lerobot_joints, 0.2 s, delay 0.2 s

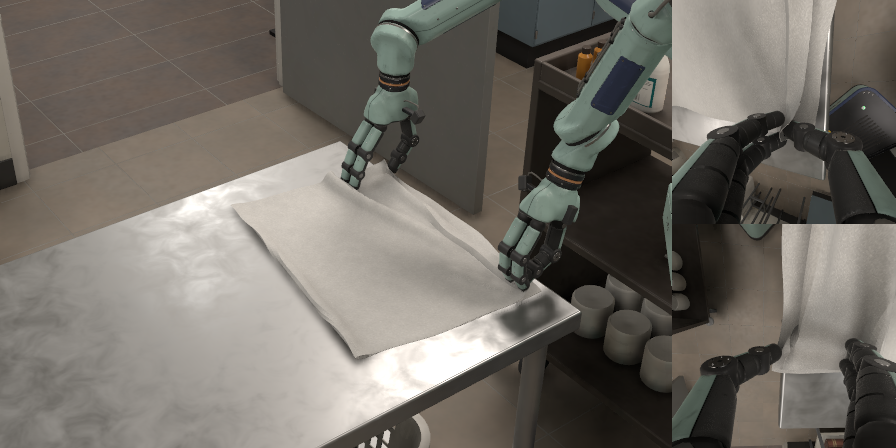R joints 21 53 8 71 -46 61 -62, 701 -417 16, 4 3 -100, 71 70 5, 82, tips 0 -14 176, 15 91 178, -15 90 179. L joints -65 57 -18 115 -48 39 121, 425 -71 34, 28 27 -92, -65 -65 -39, 0, tips 0 10 175, 15 -8 176, -15 -7 176. Torso joints 584. Camera 483 1478 1191, 14 -81 -57, -99 -17 0
{"right_j1.pos": 21.5, "right_j2.pos": 52.6, "right_j3.pos": 7.7, "right_j4.pos": 71.0, "right_j5.pos": -45.7, "right_j6.pos": 61.3, "right_j7.pos": -61.8, "right_grip.pos": 54, "right_thumb_x.pos": 0.0, "right_thumb_y.pos": -14.2, "right_thumb_z.pos": 175.5, "right_index_x.pos": 15.2, "right_index_y.pos": 90.8, "right_index_z.pos": 178.4, "right_middle_x.pos": -15.2, "right_middle_y.pos": 89.5, "right_middle_z.pos": 178.7, "left_j1.pos": -64.6, "left_j2.pos": 57.4, "left_j3.pos": -17.7, "left_j4.pos": 115.5, "left_j5.pos": -48.1, "left_j6.pos": 38.8, "left_j7.pos": 120.7, "left_grip.pos": 0, "left_thumb_x.pos": 0.0, "left_thumb_y.pos": 9.5, "left_thumb_z.pos": 175.3, "left_index_x.pos": 15.2, "left_index_y.pos": -8.1, "left_index_z.pos": 176.1, "left_middle_x.pos": -15.2, "left_middle_y.pos": -7.0, "left_middle_z.pos": 175.8, "t1.pos": 584.3}

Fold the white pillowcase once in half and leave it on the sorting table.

{"right_j1.pos": 19.9, "right_j2.pos": 53.2, "right_j3.pos": 6.4, "right_j4.pos": 69.3, "right_j5.pos": -46.7, "right_j6.pos": 64.3, "right_j7.pos": -61.8, "right_grip.pos": 56, "right_thumb_x.pos": 0.0, "right_thumb_y.pos": -17.2, "right_thumb_z.pos": 176.4, "right_index_x.pos": 15.2, "right_index_y.pos": 90.3, "right_index_z.pos": 178.7, "right_middle_x.pos": -15.2, "right_middle_y.pos": 89.6, "right_middle_z.pos": 178.7, "left_j1.pos": -64.6, "left_j2.pos": 57.4, "left_j3.pos": -17.7, "left_j4.pos": 115.5, "left_j5.pos": -48.1, "left_j6.pos": 38.8, "left_j7.pos": 120.7, "left_grip.pos": 0, "left_thumb_x.pos": 0.0, "left_thumb_y.pos": 7.3, "left_thumb_z.pos": 174.7, "left_index_x.pos": 15.2, "left_index_y.pos": -6.0, "left_index_z.pos": 175.3, "left_middle_x.pos": -15.2, "left_middle_y.pos": -5.8, "left_middle_z.pos": 175.4, "t1.pos": 584.2}
